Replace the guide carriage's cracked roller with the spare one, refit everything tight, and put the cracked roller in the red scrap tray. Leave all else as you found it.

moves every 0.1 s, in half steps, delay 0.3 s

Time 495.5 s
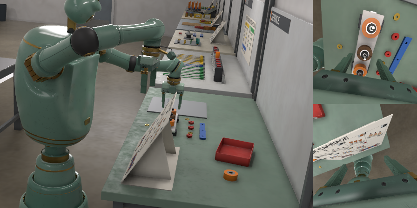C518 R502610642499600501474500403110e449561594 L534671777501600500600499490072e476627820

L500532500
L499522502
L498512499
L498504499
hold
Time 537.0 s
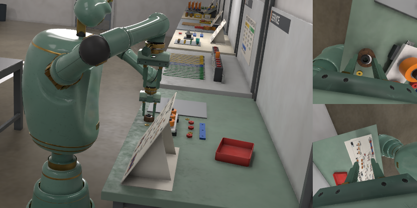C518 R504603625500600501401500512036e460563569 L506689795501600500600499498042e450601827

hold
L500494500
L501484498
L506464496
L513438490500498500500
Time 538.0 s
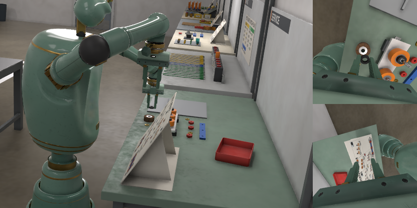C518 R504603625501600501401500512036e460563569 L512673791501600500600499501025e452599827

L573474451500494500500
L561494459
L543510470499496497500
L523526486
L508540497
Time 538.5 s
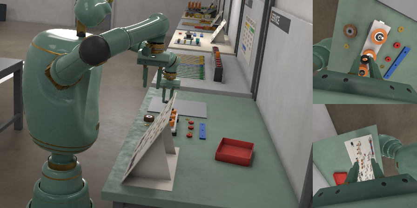C518 R504603625500600501401500512036e460563569 L531664779499600500600501506025e473594819

L500544500
L497536501
L497522501
L499510502
hold
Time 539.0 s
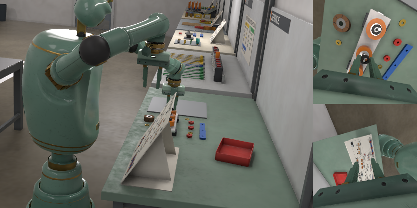C518 R504603625500600501401500512036e460563569 L534673777500600500600500507025e477598816

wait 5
L498500499
L496502498
L494504498
L496508498
L498510499
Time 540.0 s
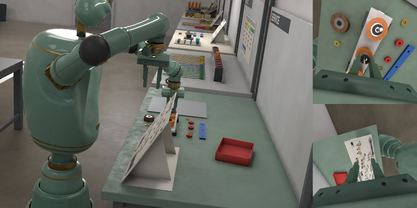C518 R504603625500600501401500512036e460563569 L534675777501600500600499507025e477598816

L500510500
L500510500
L498508499
L498504499
hold
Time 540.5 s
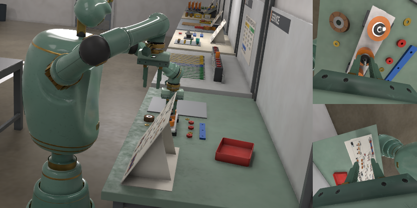C518 R504603625500600501401500512036e460563569 L534677777501600500600499508025e477599816

hold
L500502500500500500517
hold
hold
hold
L498490499
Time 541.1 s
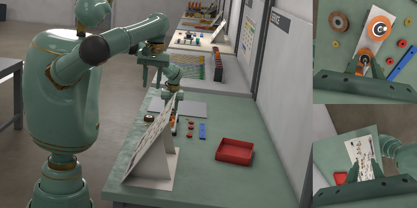C518 R504603625500600501401500512036e460563569 L534678777501600500600499507042e477599816

L500474500
L500454500
L501440498
L514444497500502500506
L535458495
L558480492501504503500e547484466
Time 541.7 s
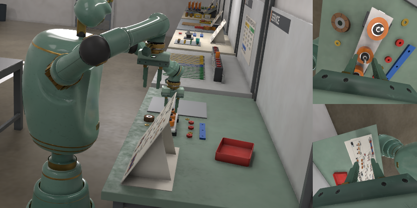C518 R504603625500600501401500512036e460563569 L534671776501600500600499508042e476597817

L581500489502508501500
L591516486500510500500
L593528485498510499500
L591536486501510498500
L588544487502510496500
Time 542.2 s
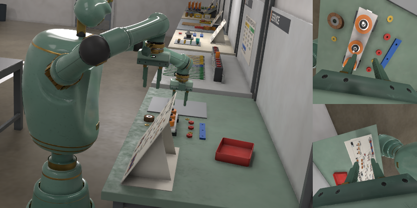C518 R504603625500600501401500512036e460563569 L548665775500600500600500503048e489595807

L578548490502508496500
L565548491501508498500
L547542492501508498500
L526534496502506496500
L512520498502504496500
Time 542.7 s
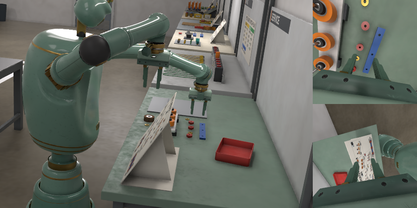C518 R504603625500600501401500512036e460563569 L571676771499600500600501494048e504605784

L504508500
hold
hold
hold
hold
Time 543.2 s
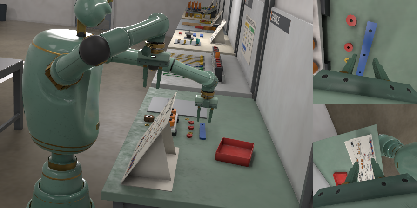C518 R504603625500600501401500512036e460563569 L577682770500600500600500490048e507609777

L498514499
L499532497
L499544497
L498546499
L500540500
L500528500
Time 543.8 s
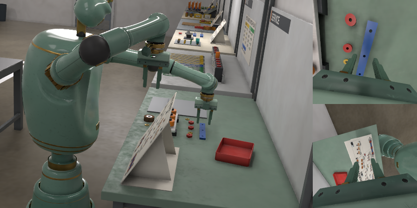C518 R504603625500600501401500512036e460563569 L577686770500600500600500490048e507613774

L500514500
L500504500
hold
hold
L499498502500500500468
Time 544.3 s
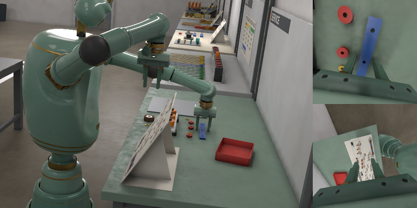C518 R504603625500600501401500512036e460563569 L577694770500600500600500490048e508618768

hold
hold
hold
L498492499
L498480499
